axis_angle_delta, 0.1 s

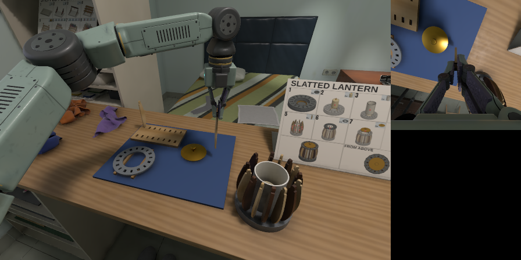R 743 -289 985, 0 0 -100, 18 -98 0, 5. Base. Camera 232 -313 1265, 81 16 -57, 17 -98 -2

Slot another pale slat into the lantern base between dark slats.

position: -3.3 -5.4 -0.2; rotation: -0.10 0.04 0.99 2.9; gripper: 0.0
base: 0.0 0.0 0.0
